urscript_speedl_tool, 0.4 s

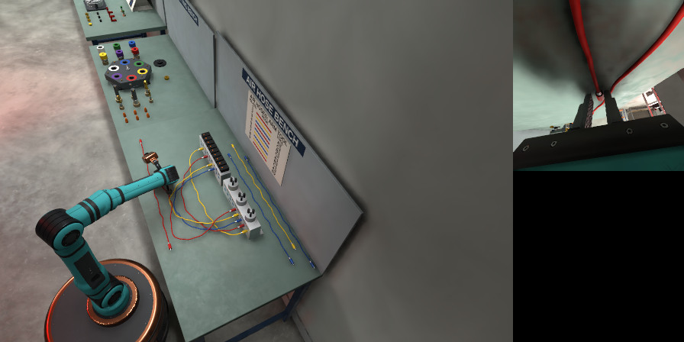R -434 1433 1083, -49 74 46, -69 0 -72, 21. Base. Camera 1450, 7 77 63, 100 -9 0

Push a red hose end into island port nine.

speedl(in_tool([0.001, 0.001, 0.000, 0.01, 0.00, 0.02]), a=5)
rq_move(255)
set_base([0.000, 0.000, 0.000])
